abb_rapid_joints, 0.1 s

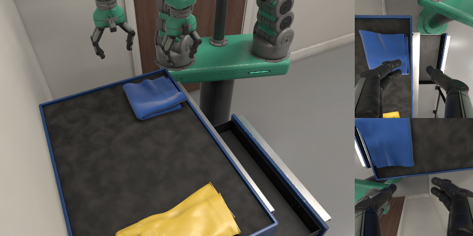R joints 43 -2 -5 25 10 28 31, 336 -434 1117, 0 1 -100, 24 -97 -1, 72, tips 0 -45 145, 12 44 146, -12 44 147. L joints -65 8 8 15 -14 32 -18, 384 -227 1101, -1 1 -100, -26 97 2, 50, tips 0 34 146, 12 -33 147, -12 -33 147. Camera 1219 -329 1689, -69 7 -72, 12 99 -2
T_ROB_R: MoveAbsJ [43.2,-1.9,-4.8,25.3,9.8,28.3,31.1], vmax, fine, tool0;
T_ROB_R: g_MoveTo 71.6;
T_ROB_R: Set_thumb [0.0,-44.8,145.3];
T_ROB_R: Set_index [11.5,44.1,146.4];
T_ROB_R: Set_middle [-11.5,43.6,146.6];
T_ROB_L: MoveAbsJ [-64.9,8.0,8.0,15.1,-14.3,31.9,-17.8], vmax, fine, tool0;
T_ROB_L: g_MoveTo 49.8;
T_ROB_L: Set_thumb [0.0,34.0,145.6];
T_ROB_L: Set_index [11.5,-32.9,146.7];
T_ROB_L: Set_middle [-11.5,-32.8,146.6];

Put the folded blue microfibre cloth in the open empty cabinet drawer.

T_ROB_R: MoveAbsJ [48.9,-0.4,-2.3,23.7,4.5,28.9,26.9], vmax, fine, tool0;
T_ROB_R: Set_thumb [0.0,-45.0,145.5];
T_ROB_R: Set_index [11.5,44.1,146.3];
T_ROB_R: Set_middle [-11.5,43.7,146.7];
T_ROB_L: MoveAbsJ [-67.0,11.1,7.0,11.6,-11.9,33.0,-18.6], vmax, fine, tool0;
T_ROB_L: g_MoveTo 49.5;
T_ROB_L: Set_thumb [0.0,33.9,145.9];
T_ROB_L: Set_index [11.5,-32.2,146.4];
T_ROB_L: Set_middle [-11.5,-32.5,146.2];
